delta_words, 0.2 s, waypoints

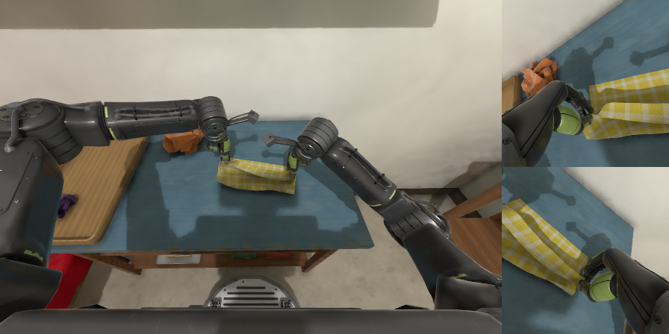R 132 484 356, -3 97 -22, 10 22 97, 0, tips 16 44 122, 23 53 124, 7 52 124, -10 43 56, -22 42 51. L -86 477 408, 6 96 -27, 21 -28 -94, 0, tips 16 -42 123, 24 -55 125, 6 -54 124, -10 -43 56, -22 -42 51. Base. Head 0 51. Camera 1327, 0 78 62, 100 0 0

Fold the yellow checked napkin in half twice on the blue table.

R left 2 near 12 tipnear 1 open 1t501510496i499495498m499494497r500500500l501499500 L left 1 up 1 near 11 tipaway 1 cw 1 open 1t501488495i498508497m500505497r500500500l501501501 B500500500 E500499
